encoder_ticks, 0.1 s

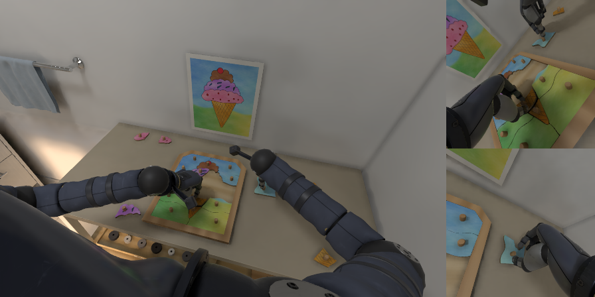R joints 42 39 -63 97 19 -77 75, 572 -215 48, -1 0 -100, 94 -35 0, 11, tips 15 28 125, 15 66 126, 7 44 74, -10 40 66, -22 40 59. L joints 28 24 -64 110 7 -73 48, 453 8 37, 5 -1 -100, -93 37 -5, 1, tips 16 -34 124, 17 -56 126, 6 -45 63, -10 -43 56, -22 -42 51. Torso joints 757. Base. Camera 62 -170 656, 71 16 -68, 25 -97 4
2530,2489,1334,3151,2261,1172,2898,11,15,28,125,15,66,126,7,44,74,-10,40,66,-22,40,59,2370,2320,1317,3304,2123,1222,2594,1,16,-34,124,17,-56,126,6,-45,63,-10,-43,56,-22,-42,51,757,0,0,2048

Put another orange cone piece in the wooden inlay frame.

2530,2489,1334,3151,2261,1172,2898,11,15,28,125,15,65,126,7,44,74,-10,40,66,-21,40,58,2367,2317,1317,3300,2116,1222,2598,0,17,-43,121,18,-46,123,6,-44,63,-11,-43,56,-22,-41,51,757,0,0,2048
